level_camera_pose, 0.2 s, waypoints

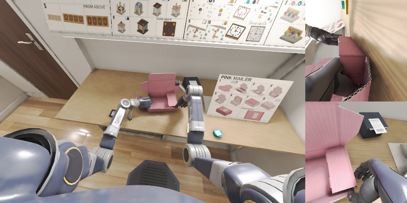R 183 628 430, -43 90 -11, 59 37 71, 41, tips 15 18 124, 21 74 125, 4 74 125, -13 75 122, -28 78 110. L -36 668 491, 15 63 76, -99 5 16, 0, tips 16 -43 122, 23 -55 125, 6 -53 124, -11 -43 56, -22 -42 51. Base. Camera 1472, 0 80 59, 100 0 0
R546657357457590489559537571041t500500500i500500500m500500500r500500500l500500500 L491667373515563576401505516000t500500500i500500500m500500500r500500500l500500500 B500500500

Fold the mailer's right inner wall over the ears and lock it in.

R546658357457590489559537572040t500501500i500499500 L491669372516567572402507516000t505464478i496522489m498517489l501501500
